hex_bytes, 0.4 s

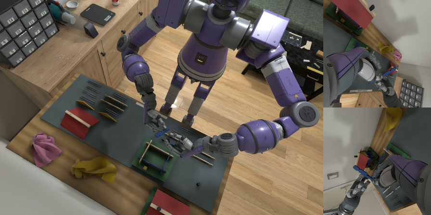R 88 747 290, 74 -1 -67, -43 76 -48, 0, tips 15 39 124, 24 53 125, 7 53 126, -10 43 56. L 112 724 242, -80 11 59, 32 -76 57, 16, tips 15 -31 125, 24 -62 126, 6 -62 125, -10 -41 66. Base. Camera 970, 9 88 46, 99 -11 0

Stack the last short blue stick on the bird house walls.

800800800800800800FFF8008008008008008008008008008008008008368098EC8627A47B6D54800800800800800800800800800800800800800800800
